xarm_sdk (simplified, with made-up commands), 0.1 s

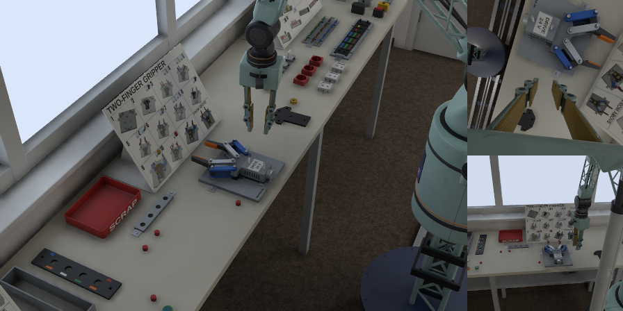R 651 105 889, 0 1 -100, 97 23 1, 41. Base. Camera -1 1554 2105, 35 -68 -65, -89 -46 0
arm.set_servo_cartesian([650.6, 105.4, 889.5, 179.7, -0.6, 103.1])
arm.set_gripper_position(196)
base.move(0.0, 0.0, 0.0)

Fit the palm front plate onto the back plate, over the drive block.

arm.set_servo_cartesian([638.7, 56.8, 881.5, 179.9, 0.0, 77.5])
arm.set_gripper_position(355)
base.move(0.0, -0.1, 0.0)
